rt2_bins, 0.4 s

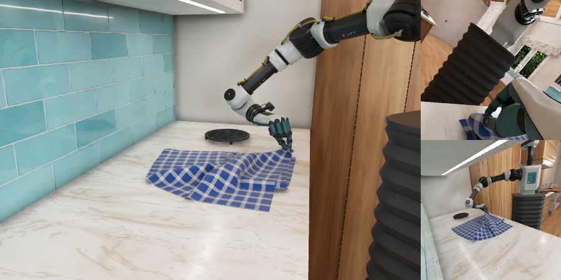R 74 -503 49, -8 55 -83, -8 82 56, 0, tips 14 40 124, 16 55 126, 7 45 65, -11 43 58, -22 41 53. Camera 825 321 376, -47 -84 -27, -87 49 0

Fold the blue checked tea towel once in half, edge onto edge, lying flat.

0 137 136 153 125 187 125 255 128 128 128 128 128 128 128 128 128 128 128 128 128 128 128
